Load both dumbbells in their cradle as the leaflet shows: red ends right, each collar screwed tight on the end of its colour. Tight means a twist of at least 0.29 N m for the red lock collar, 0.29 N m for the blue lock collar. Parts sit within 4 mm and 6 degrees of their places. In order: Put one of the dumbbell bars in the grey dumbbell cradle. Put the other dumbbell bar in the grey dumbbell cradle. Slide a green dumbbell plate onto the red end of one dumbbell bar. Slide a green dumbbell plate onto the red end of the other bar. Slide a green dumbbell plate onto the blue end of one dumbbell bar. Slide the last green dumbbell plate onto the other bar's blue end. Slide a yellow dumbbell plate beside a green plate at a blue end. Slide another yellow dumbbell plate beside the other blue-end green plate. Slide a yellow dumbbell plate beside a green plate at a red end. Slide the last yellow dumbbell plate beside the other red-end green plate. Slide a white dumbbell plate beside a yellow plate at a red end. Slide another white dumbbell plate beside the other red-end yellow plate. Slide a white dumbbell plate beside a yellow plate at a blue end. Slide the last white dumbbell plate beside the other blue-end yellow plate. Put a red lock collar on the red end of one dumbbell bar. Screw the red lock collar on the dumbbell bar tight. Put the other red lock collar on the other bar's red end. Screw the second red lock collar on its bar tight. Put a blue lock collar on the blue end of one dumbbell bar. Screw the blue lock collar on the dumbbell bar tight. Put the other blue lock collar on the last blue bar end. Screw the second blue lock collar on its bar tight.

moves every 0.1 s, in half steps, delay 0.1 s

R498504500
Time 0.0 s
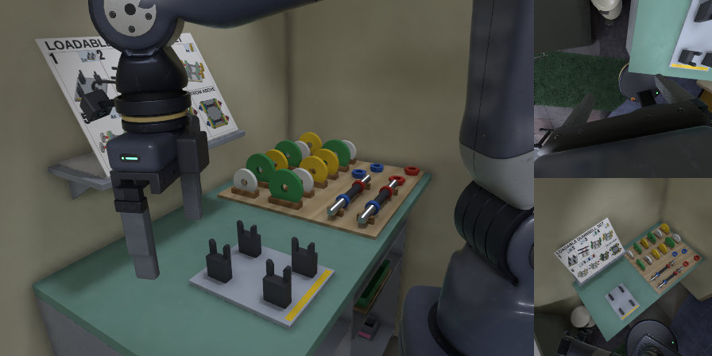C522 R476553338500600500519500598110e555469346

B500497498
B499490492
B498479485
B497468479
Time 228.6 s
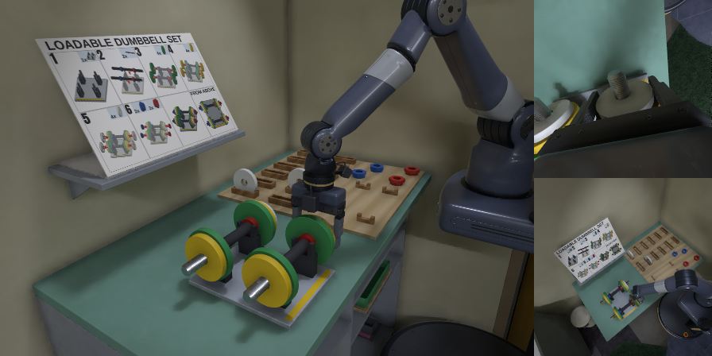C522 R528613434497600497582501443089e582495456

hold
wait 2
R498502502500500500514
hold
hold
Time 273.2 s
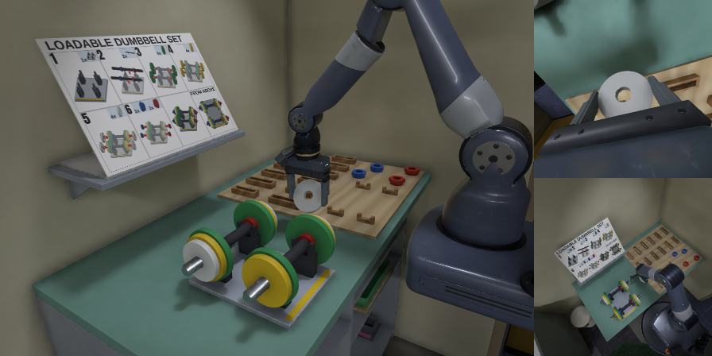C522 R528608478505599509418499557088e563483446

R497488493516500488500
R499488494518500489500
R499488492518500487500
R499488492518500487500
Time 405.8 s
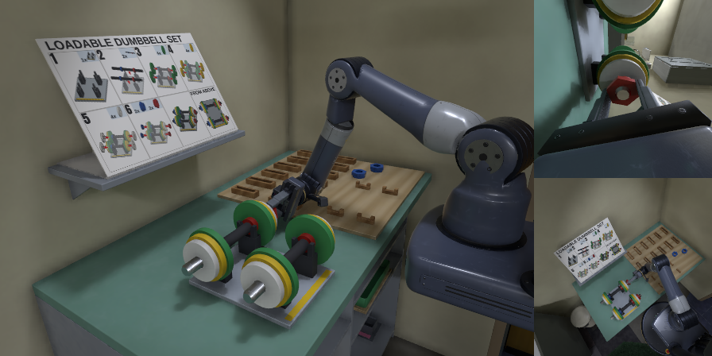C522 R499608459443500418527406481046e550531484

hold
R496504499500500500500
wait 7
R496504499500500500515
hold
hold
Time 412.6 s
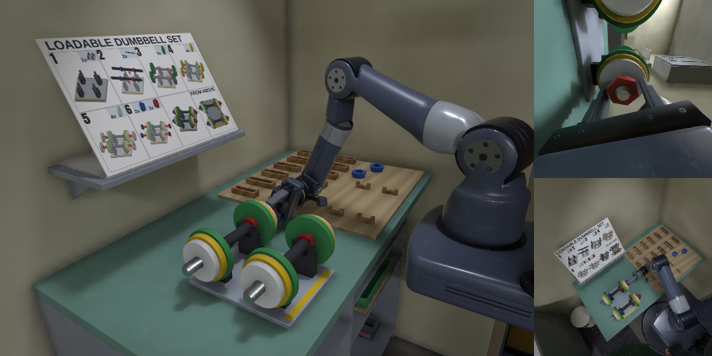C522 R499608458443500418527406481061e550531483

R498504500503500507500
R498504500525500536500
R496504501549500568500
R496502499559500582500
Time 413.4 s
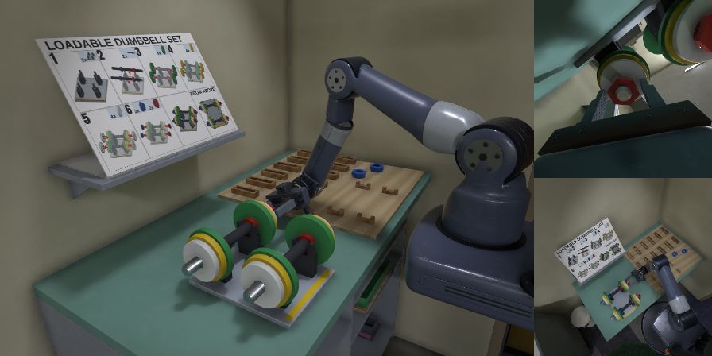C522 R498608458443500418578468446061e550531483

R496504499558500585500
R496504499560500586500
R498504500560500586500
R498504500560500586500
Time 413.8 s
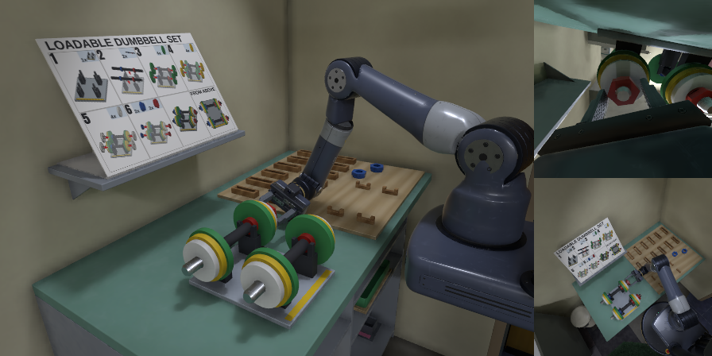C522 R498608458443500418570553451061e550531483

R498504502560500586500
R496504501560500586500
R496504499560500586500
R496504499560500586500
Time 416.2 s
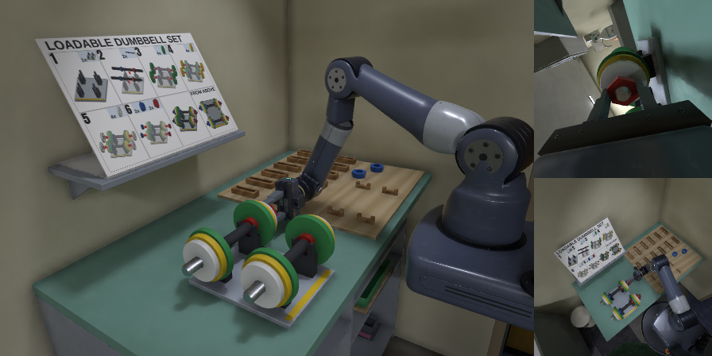C522 R498608458443500418514598490046e550530483

R498504500440500414500
R498504500440500414500
R496504499438500414500
R496504499438500414500
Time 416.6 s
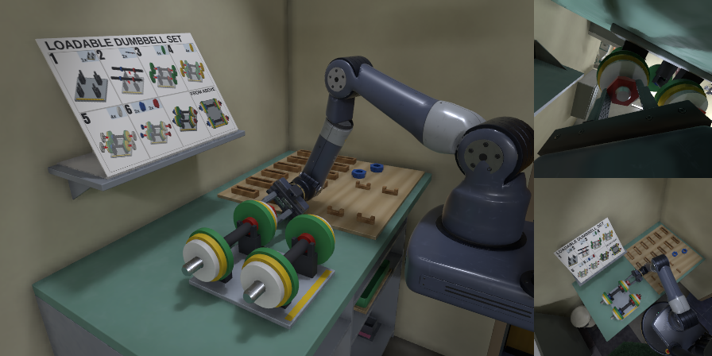C522 R498608458443501418568557454046e550530483

R496504499440502414500
R496504499440502414500
R496504499440502414500
R496504499440502414500
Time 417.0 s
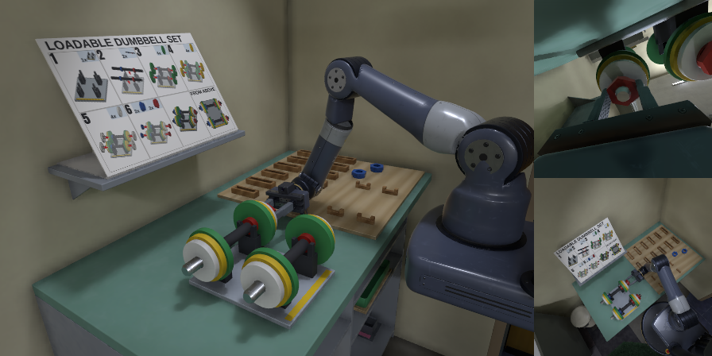C522 R498608458444500417581482444046e549531483

R496504499440502414500
R496504499440502414500
R496504501445502419500
R496504501465502450500
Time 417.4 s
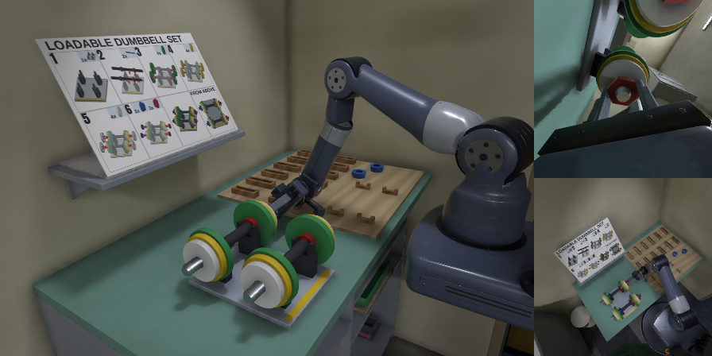C522 R498608458443500417547418468046e549531483

hold
hold
R496504501500500500500
hold
hold
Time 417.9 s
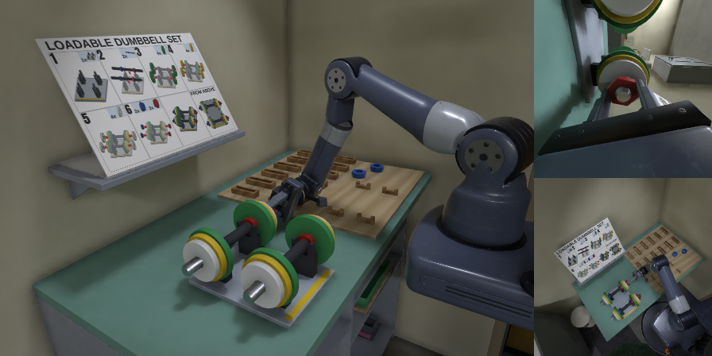C522 R498608458443500418527406482046e549531483

R496504501500500500515
hold
hold
hold
R498504500505500507500
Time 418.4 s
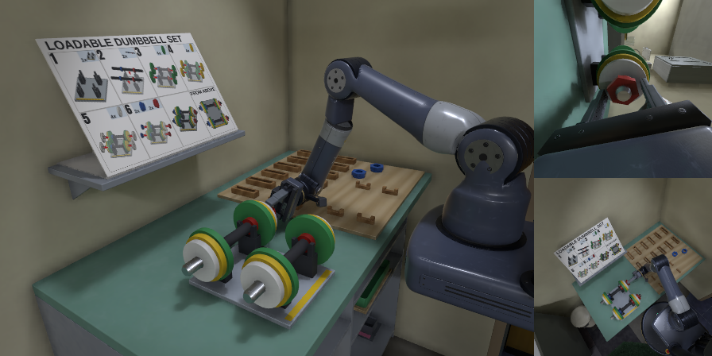C522 R498608458443500418527405482061e549531483

R496504499525500536500
R496504499547502568500
R496502499557500581500
R498502500558500584500
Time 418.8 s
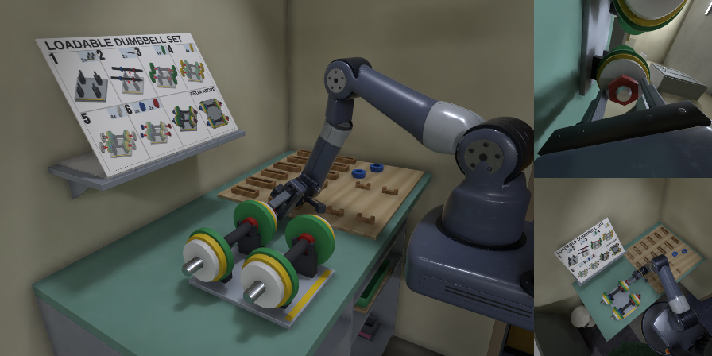C522 R498608458443500418550421465061e549531483

R498504500560500586500
R498504500560500586500
R496504501560500586500
R496504501560500586500
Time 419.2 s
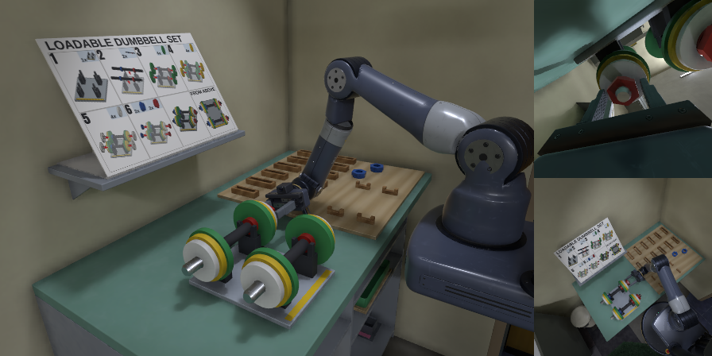C522 R498608458443500418580477444061e549530483

R498504500560500586500
R498502500560500586500
R496502499558500585500
R496504499558500585500
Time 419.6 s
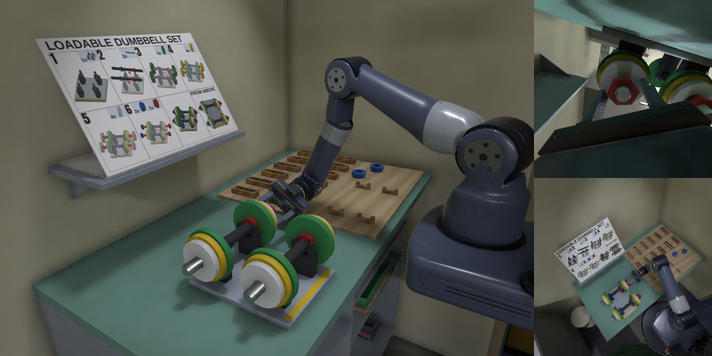C522 R498608458443500418565561455061e549530483

R498504500560500586500
R498504500560500586500
R498504500560500584500
R496504499557500579500
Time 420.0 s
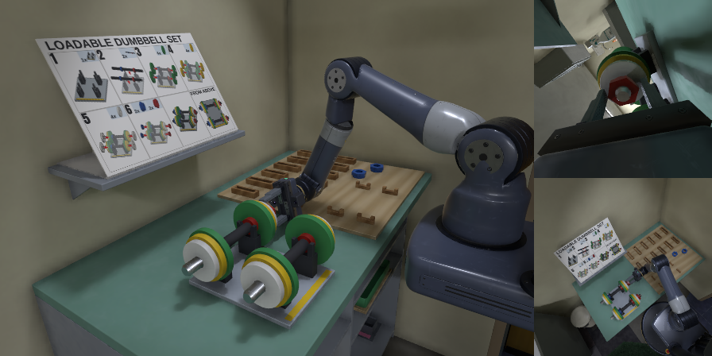C522 R498608458443499418511599492061e549531483

R496504499535500550500
R496504499511500518500
hold
R498504502500500500460
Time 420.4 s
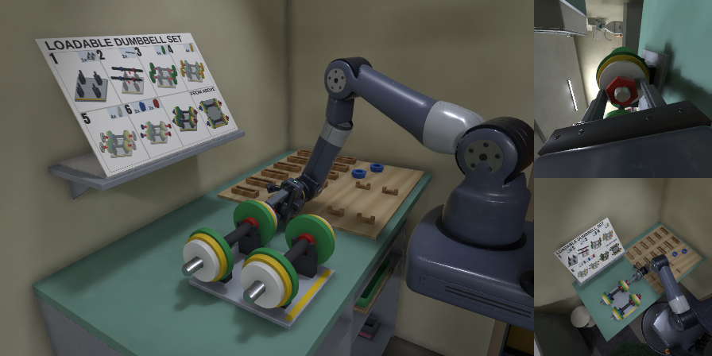C522 R498608458443500418473594519061e549531483

R498504502500500498460
R498504500500500498460
R496504499500500500460
R496506499500500500490
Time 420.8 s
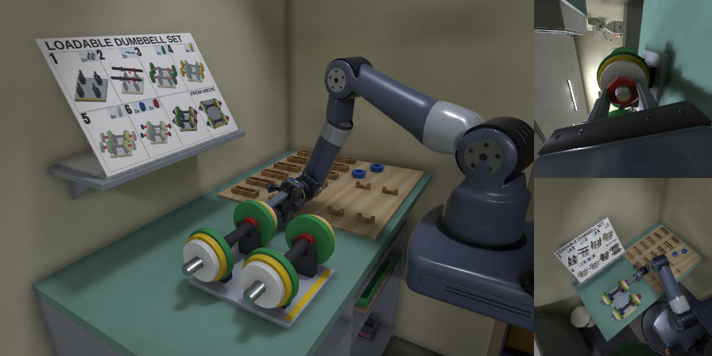C522 R498608458443500418473594519047e549531483

R496506499500500498490
R496506499500500498490
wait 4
R496506499475500464500
R496506499450500428500
R496504497442500415500
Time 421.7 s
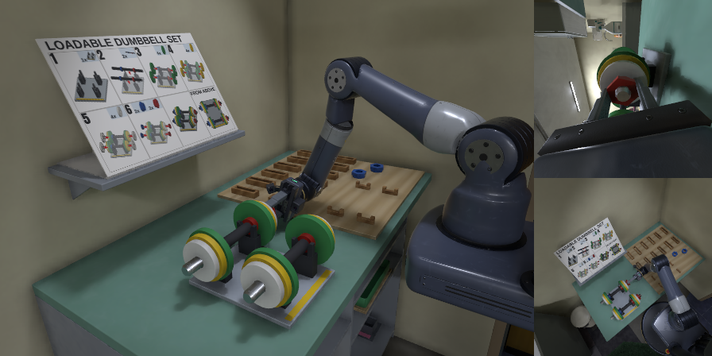C522 R498608458443500418483598512046e549531483

R496504497440500414500
R496504497438500414500
R496504497438500414500
R496504497438500414500
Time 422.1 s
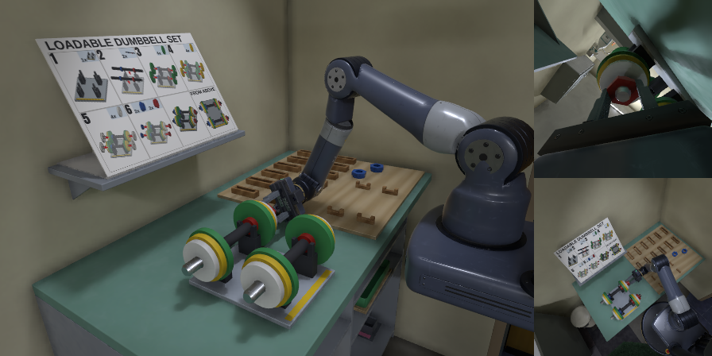C522 R498608458443501418544584470046e549530483

R496504497440500414500
R496504499440500414500
R496504499440502414500
R496504499440502414500
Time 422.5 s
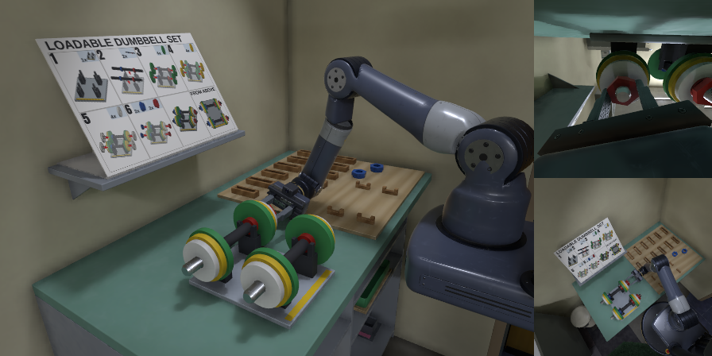C522 R498608458443501418578531446046e549530483

R496504499440502414500
R494504499438502414500
R494504499438502414500
R494504499440502412500
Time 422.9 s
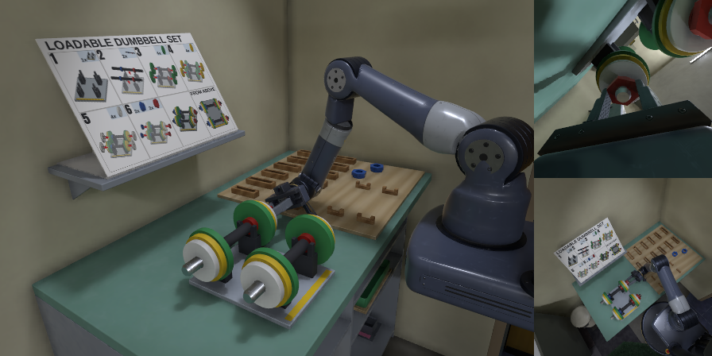C522 R498608457444500417570446452046e549531483

R494504499445502419500
R494504499465502450500
R494504499489502482500
hold
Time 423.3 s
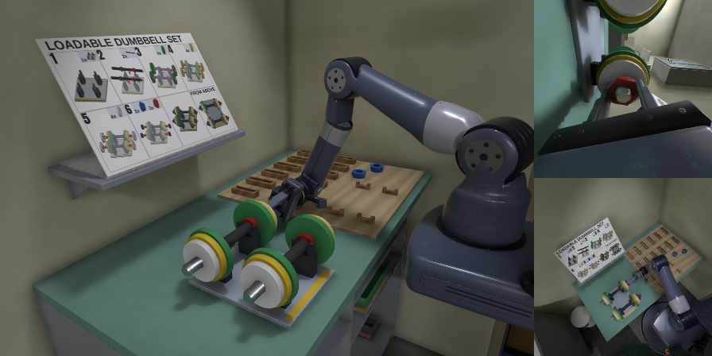C522 R498608457443500418528406481046e549531483

hold
R496504499500500500500
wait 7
R496504499500500500515
hold
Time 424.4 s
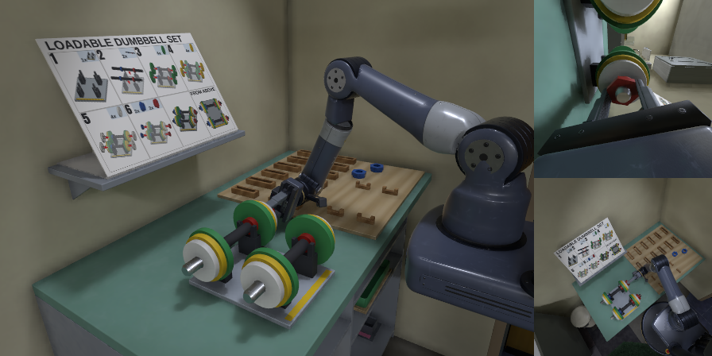C522 R498608457443500418527406482046e549531483

hold
hold
hold
R498504500515500522500
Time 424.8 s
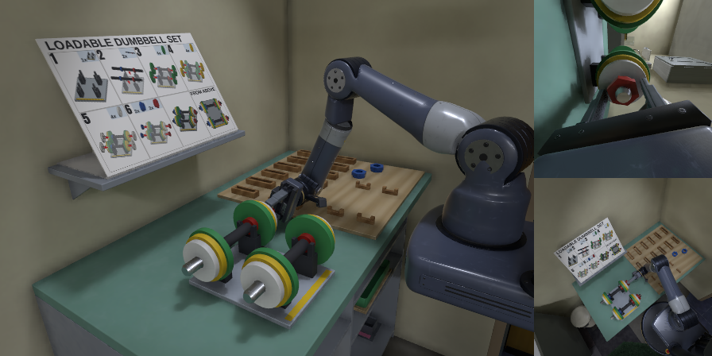C522 R498608457443500418527406482061e549531483

R496504499540502557500
R496504501555502579500
R496504501560500586500
R498504502560500586500
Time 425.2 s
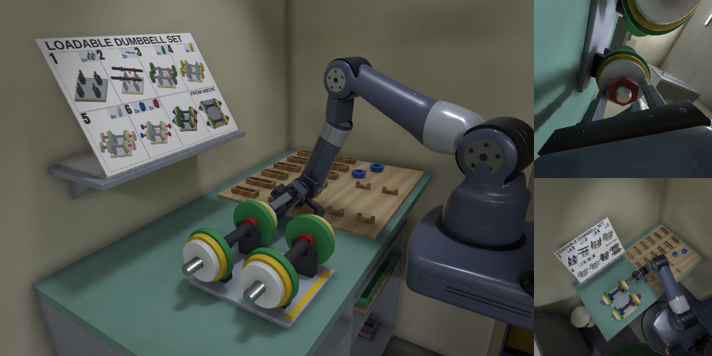C522 R498608457443500418557428460061e549531483

R498504500560500586500
R496502499558500584500
R496502499558500584500
R498504500560500586500
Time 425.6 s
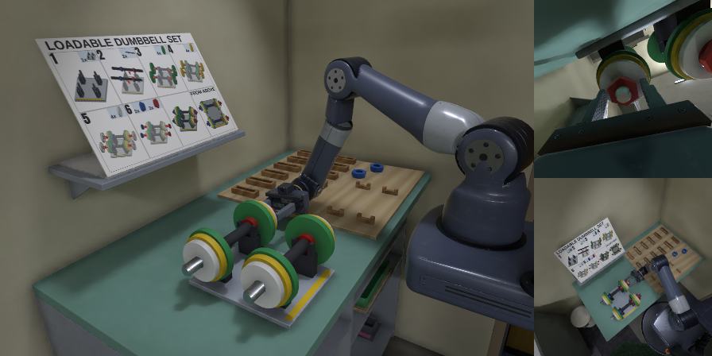C522 R498608457443500418582498443061e549531483

R498504500560500586500
R496504499560500586500
R496504499560500586500
R498504500560500586500
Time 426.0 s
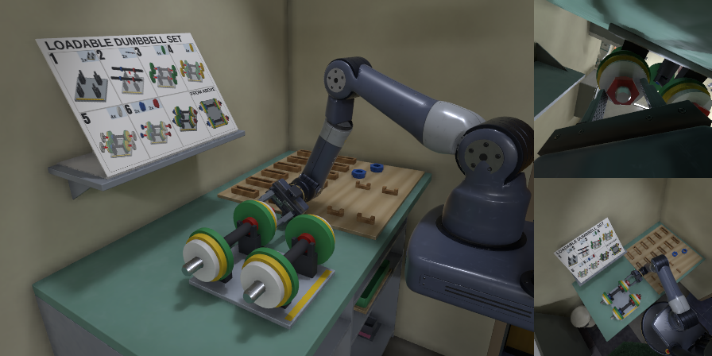C522 R498608457443500418564563455061e549531483

R498504500560500586500
R496504499560500584500
R496504499560500584500
R496502499545498563500
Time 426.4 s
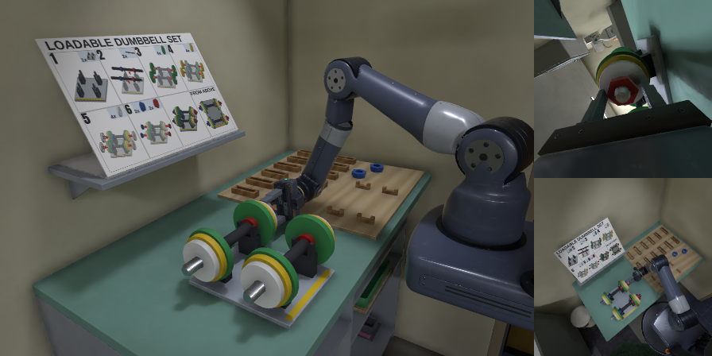C522 R498608457443500418502600499061e549531483

R498502500520498529500
hold
R498504502500500500460
R496504501500500500460
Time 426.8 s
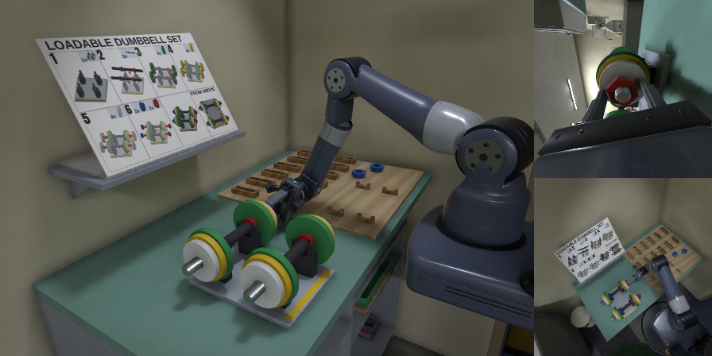C522 R498608457443500418473594519061e549531483

R496504499500500498460
R496504497500500498460
R496506499500502500460
R498506500500502500490
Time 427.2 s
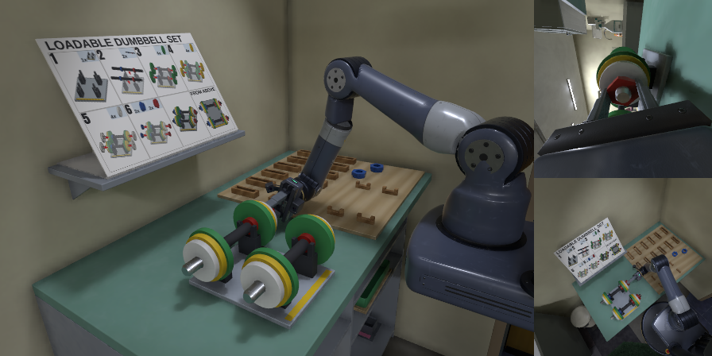C522 R498608457443500418473594519047e549530483

R498506500500500498490
R498506500500500498490
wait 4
R498506500475500464500
R498506500450500428500
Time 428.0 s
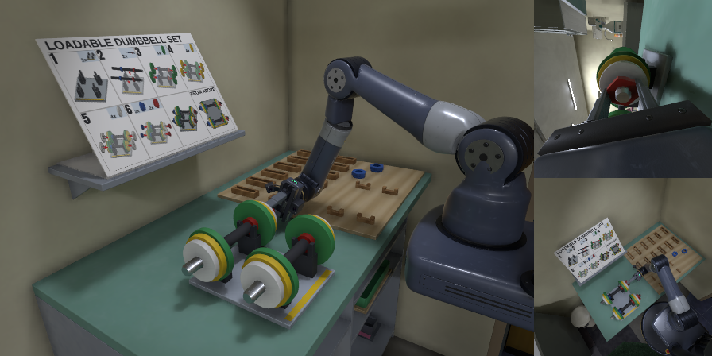C522 R498608457443500418473594519046e549531483

R498506498440500414500
R496504497440500412500
R496504497438500412500
R496504499438500414500
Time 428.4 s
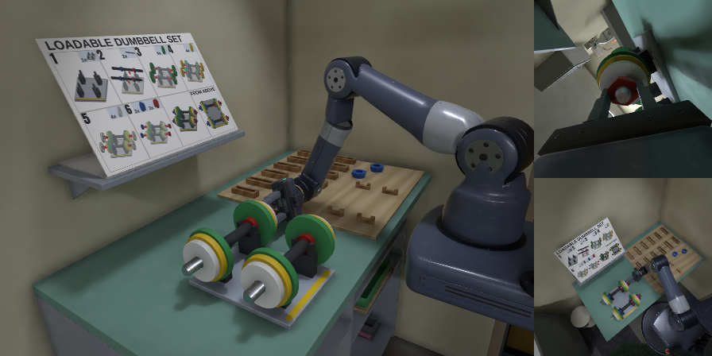C522 R498608457443500418530593480046e549530483

R496504499440500414500
R496504499440500416500
R496502499440502414500
R496502499440502414500
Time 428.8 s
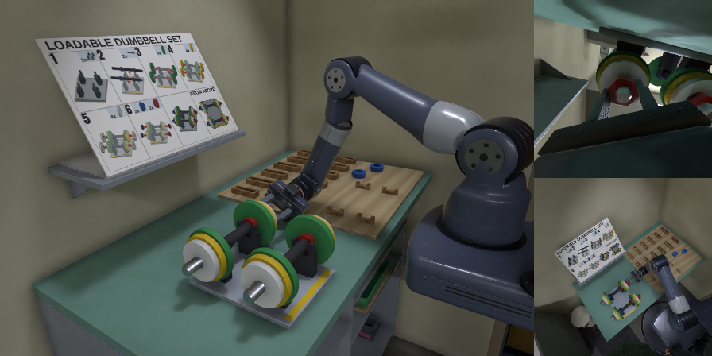C522 R498608457444500417576540448046e549531483

R496502499440502414500
R496502499440502414500
R496502499440502414500
R494502499440502414500
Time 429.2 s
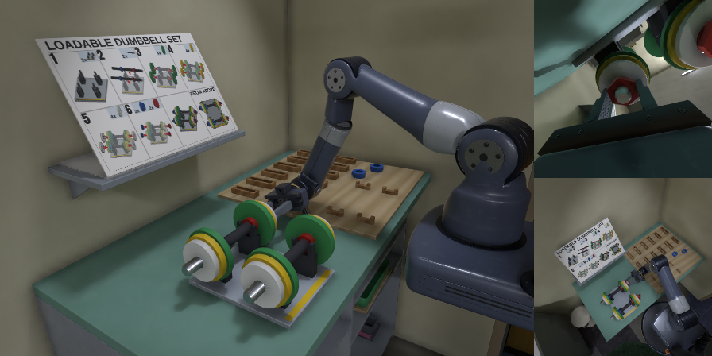C522 R498608457444501417577463447046e549530482

R494504499438502412500
R494504501445502421500
R494504501465502450500
hold
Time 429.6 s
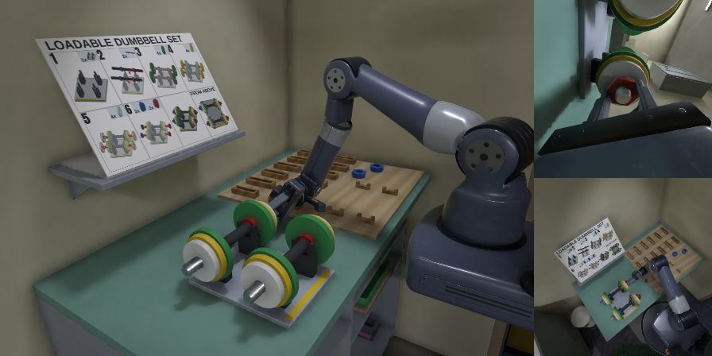C522 R498608457444500417535409476046e549531482

hold
hold
R496504499500500500500
hold
hold
hold
R496504499500500500500
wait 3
R496504499500500500515
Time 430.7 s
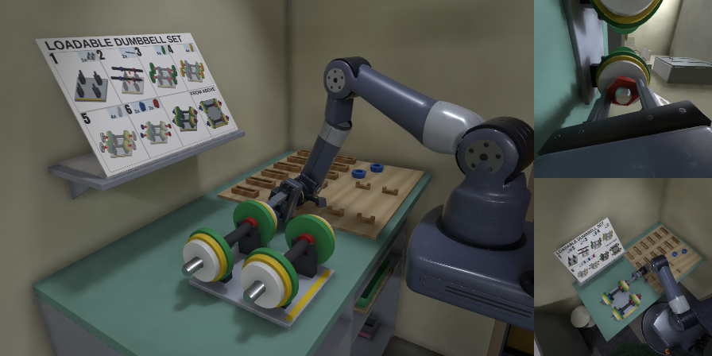C522 R498608457444500417527405482046e549530482

hold
hold
hold
R498504500507502509500
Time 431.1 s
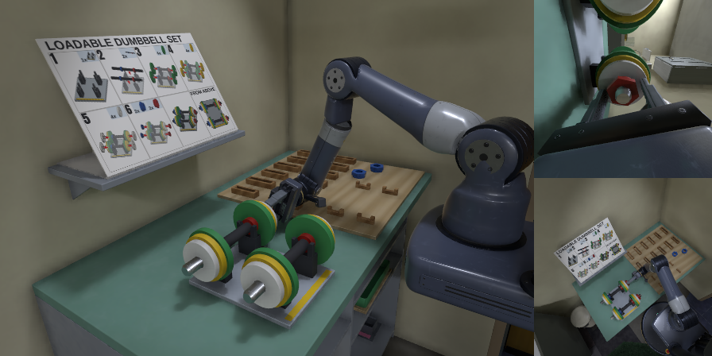C522 R498608457444500417527405482061e549531482

R498504502526502540500
R496502501548502570500
R496504501558500584500
R496504499560500586500
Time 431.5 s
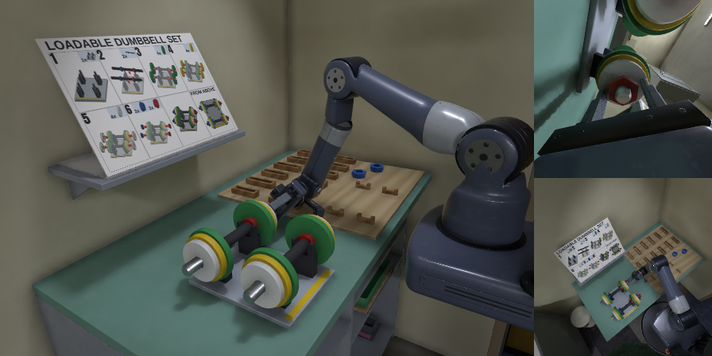C522 R498608457443500418557428460061e549530482

R496504499560500586500
R498504500560500586500
R498504500560500586500
R498504502558500585500
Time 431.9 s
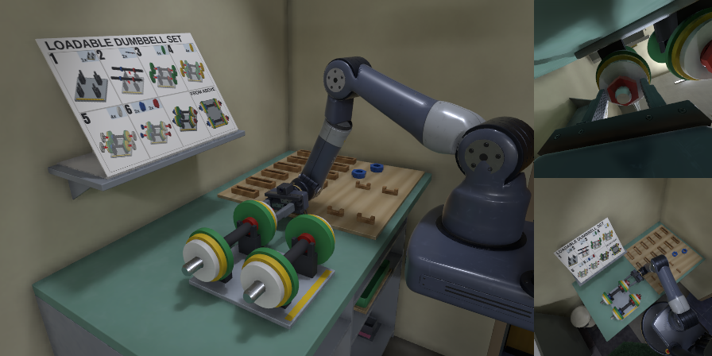C522 R498608457443500418582499443061e549530482

R496502499558500585500
R496504499560500586500
R496504499562500586500
R498504500560500586500
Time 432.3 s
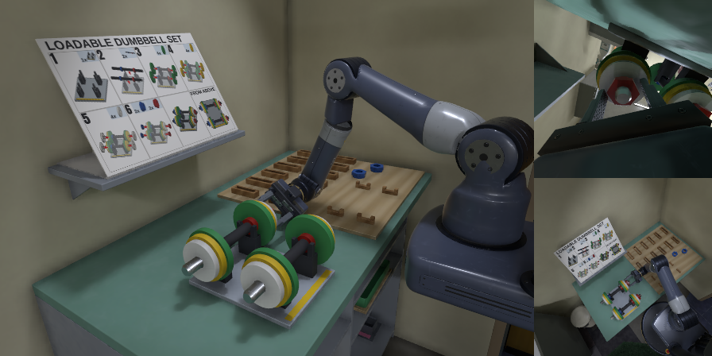C522 R497608457443500418564562455061e549531482

R498502500560500586500
R498504500560500584500
R498504502560500584500
R496504501553500577500
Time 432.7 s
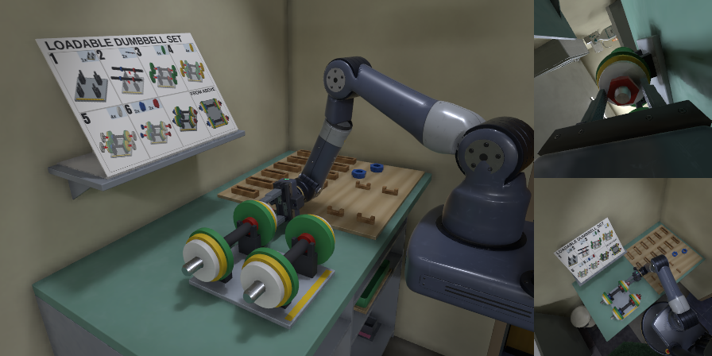C522 R498608457443500418502600499061e549530482

R496504499533500547500
hold
hold
R498502500500498500460
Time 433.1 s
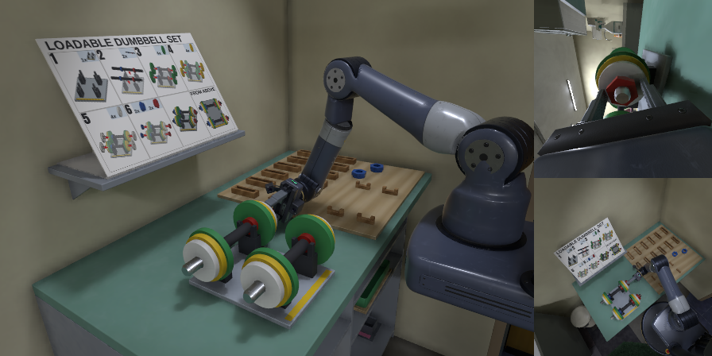C522 R497608457443500418473594519061e549530482

R498502500500498500460
R496504499500500500460
R496504501500502500460
R496504501500500498460
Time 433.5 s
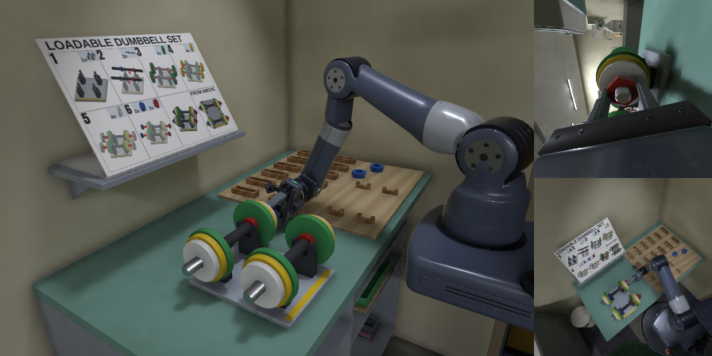C522 R498608457443500418472594519047e549530482

R496504501500500498490
R496504499500500500490
R496504499500500500490
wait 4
R496504499475502464500
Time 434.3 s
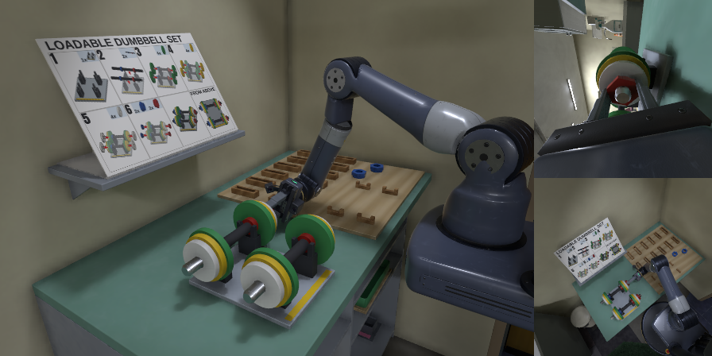C522 R498608457443500418473594519046e549530482

R496504499450502428500
R496504499442500415500
R496504499440500414500
R496504499440500414500
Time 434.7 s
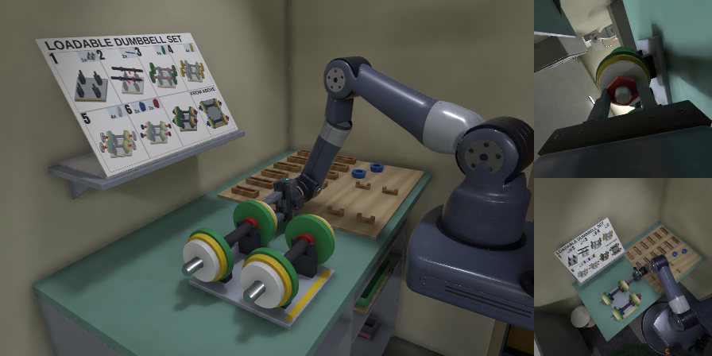C522 R498608457443500418515598490046e549530482

R496504499440500414500
R496504499438502414500
R496504499438502414500
R496504499438502414500
